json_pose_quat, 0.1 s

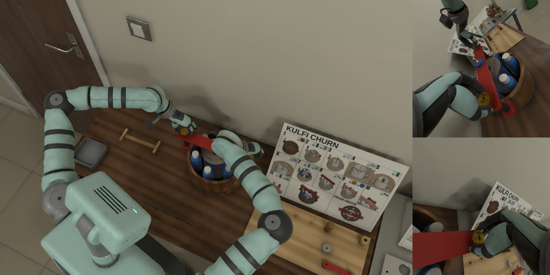R 593 -86 206, 0 2 -100, 84 -54 -1, 23, tips 12 21 104, 18 57 105, 3 57 105. L 535 163 206, 0 2 -100, -50 87 1, 23, tips 13 -22 104, 19 -58 105, 4 -57 104. Base. Camera 64 -359 1352, 38 33 -86, 62 -79 -4
{"right": {"position": [0.593, -0.086, 0.206], "rotation": [0.008, -0.877, -0.481, -0.004], "gripper": 0.023, "thumb": [0.012, 0.021, 0.104], "index": [0.018, 0.057, 0.105], "middle": [0.003, 0.057, 0.105]}, "left": {"position": [0.535, 0.163, 0.206], "rotation": [0.004, -0.258, 0.966, 0.008], "gripper": 0.023, "thumb": [0.013, -0.022, 0.104], "index": [0.019, -0.058, 0.105], "middle": [0.004, -0.057, 0.104]}, "base": [0.000, 0.000, 0.000]}

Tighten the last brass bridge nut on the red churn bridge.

{"right": {"rotation": [0.002, -0.962, -0.271, 0.000], "gripper": 0.008, "thumb": [0.015, 0.033, 0.101], "index": [0.018, 0.048, 0.103], "middle": [0.003, 0.053, 0.104]}, "left": {"position": [0.536, 0.163, 0.205], "rotation": [0.001, -0.034, 0.999, 0.002], "gripper": 0.008, "thumb": [0.014, -0.041, 0.098], "index": [0.017, -0.043, 0.100], "middle": [0.004, -0.052, 0.102]}}
